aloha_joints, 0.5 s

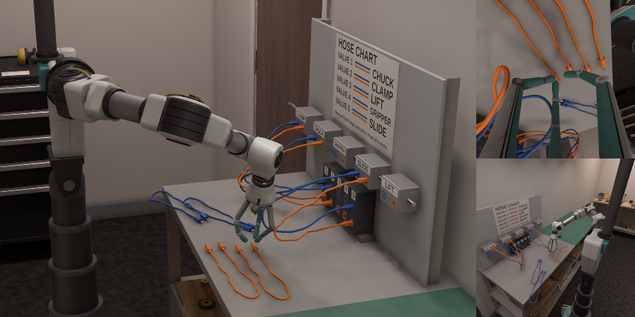R joints 99 62 -125 115 94 -50 -74, 492 -253 51, 0 30 -95, -51 82 25, 14, tips 0 -7 200, 23 14 200, -6 3 200. Torso joints 456. Base. Camera -142 -2156 1025, 27 90 -34, 96 -29 1
[1.723, 1.077, -2.178, 2.008, 1.642, -0.875, -1.284, 0.08, 0.000, -0.007, 0.200, 0.023, 0.014, 0.200, -0.006, 0.003, 0.200, 0.456, 0.000, 0.000, 0.000]

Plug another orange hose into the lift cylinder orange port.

[1.703, 1.024, -2.161, 1.937, 1.678, -0.892, -1.336, 0.07, 0.000, -0.006, 0.200, 0.023, 0.014, 0.200, -0.006, 0.003, 0.200, 0.456, 0.000, 0.000, 0.000]
